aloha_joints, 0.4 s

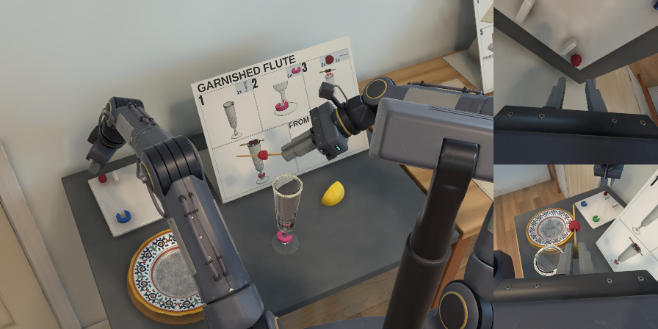R joints -2 25 23 99 30 45 97, 455 56 241, 7 82 -57, 100 -9 0, 9. L joints 5 52 -23 54 -27 50 55, 663 479 77, 25 43 -87, -86 51 0, 31. Torso joints 455. Base. Camera -421 273 1150, 68 -10 -72, -17 -99 -2
[0.081, 0.899, -0.394, 0.939, -0.472, 0.874, 0.960, 0.29, -0.031, 0.430, 0.404, 1.720, 0.532, 0.778, 1.688, 0.08, 0.455, 0.000, 0.000, 0.000]

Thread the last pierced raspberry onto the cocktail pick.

[0.094, 0.955, -0.406, 0.962, -0.476, 0.801, 0.997, 0.29, -0.031, 0.430, 0.404, 1.720, 0.532, 0.778, 1.688, 0.00, 0.456, 0.000, 0.000, 0.000]
